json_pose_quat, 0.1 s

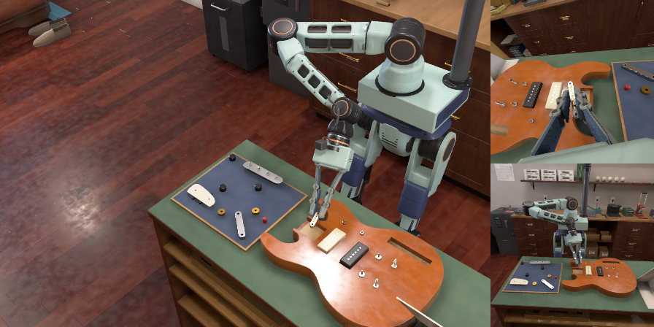R 527 71 942, 71 22 -67, 29 -96 -1, 12. Base. Camera 1390 715 2097, -51 -54 -67, -68 73 -7
{"arm": {"position": [0.527, 0.071, 0.942], "rotation": [0.063, -0.904, -0.133, -0.400], "gripper": 0.012}, "base": [0.000, 0.000, 0.000]}

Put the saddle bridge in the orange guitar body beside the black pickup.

{"arm": {"position": [0.533, 0.122, 0.943], "rotation": [0.042, -0.910, -0.085, -0.403], "gripper": 0.000}}
